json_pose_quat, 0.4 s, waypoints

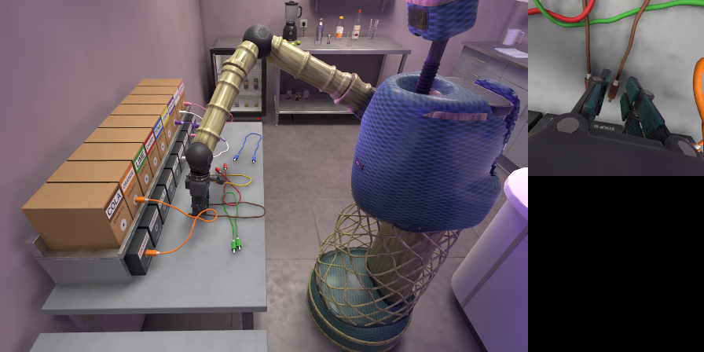R 787 -13 898, 10 -2 -99, 22 98 0, 28. Base. Camera 675 780 1637, -12 -78 -61, -99 15 1
{"arm": {"position": [0.787, -0.013, 0.898], "rotation": [0.053, 0.109, 0.993, -0.006], "gripper": 0.028}, "base": [0.000, 0.000, 0.000]}

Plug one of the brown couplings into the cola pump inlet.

{"arm": {"position": [0.787, -0.014, 0.871], "rotation": [0.055, 0.109, 0.993, -0.005]}}
